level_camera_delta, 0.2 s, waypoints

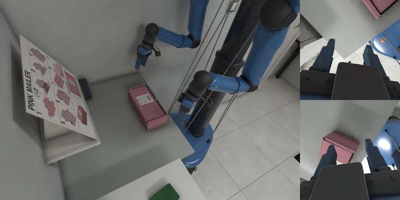R -5 683 891, -25 96 -13, 50 24 83, 60. L 202 693 528, -24 96 -13, 42 22 88, 60. Base. Camera 875, 6 75 66, 100 -8 0

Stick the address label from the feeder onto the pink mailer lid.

R500500501 L500500500 B500500500
